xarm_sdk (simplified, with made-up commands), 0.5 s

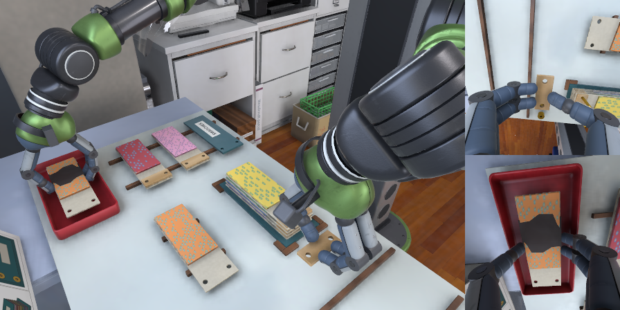R 736 -114 44, 0 1 -100, -100 0 0, 53, tips 0 -35 145, 12 35 146, -12 35 147. L 514 315 101, 0 3 -100, 1 -100 -3, 14, tips 0 16 129, 12 -15 131, -12 -16 131. Base. Camera 749 465 446, -46 -66 -60, -81 59 -3
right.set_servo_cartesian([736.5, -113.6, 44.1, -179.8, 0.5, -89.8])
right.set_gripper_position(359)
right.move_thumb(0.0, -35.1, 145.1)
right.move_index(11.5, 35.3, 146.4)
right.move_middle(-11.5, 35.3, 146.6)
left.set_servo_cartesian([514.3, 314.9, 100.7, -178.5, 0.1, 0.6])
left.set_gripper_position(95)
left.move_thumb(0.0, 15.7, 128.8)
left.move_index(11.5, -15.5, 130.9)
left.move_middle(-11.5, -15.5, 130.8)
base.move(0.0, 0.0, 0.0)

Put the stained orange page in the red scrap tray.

right.set_servo_cartesian([736.4, -113.0, 37.5, -179.7, 0.5, -89.8])
right.set_gripper_position(353)
right.move_thumb(0.0, -35.7, 145.2)
right.move_index(11.5, 35.9, 146.4)
right.move_middle(-11.5, 35.8, 146.6)
left.set_servo_cartesian([514.4, 315.0, 100.6, -178.5, 0.1, 0.6])
left.set_gripper_position(0)
left.move_thumb(0.0, 13.2, 127.6)
left.move_index(11.5, -12.5, 128.9)
left.move_middle(-11.5, -13.2, 130.0)
base.move(0.1, -0.1, 0.0)
